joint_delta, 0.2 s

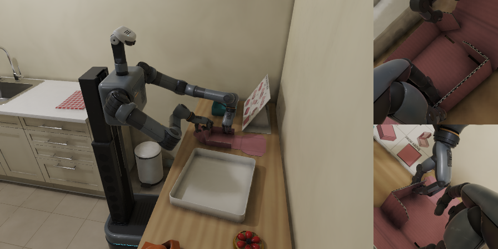R joints 56 18 -90 102 1 -84 100, 482 137 927, 26 4 -97, 96 13 26, 28, tips 18 15 108, 27 77 109, 6 44 75, -13 40 66. L joints 46 35 -37 67 75 -87 -79, 616 217 886, 6 24 -97, 24 94 25, 0, tips 17 -36 123, 24 -50 123, 6 -49 123, -13 -47 120. Torso joints 732. Base. Camera 550 -1271 1851, -11 84 -53, 99 12 -3

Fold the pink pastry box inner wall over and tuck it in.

R492521459569433486513501t500500500i500500499m500500500r500500500 L501494496486500504493500t504469486i499514493m500507496r501503499 T498 B500500500
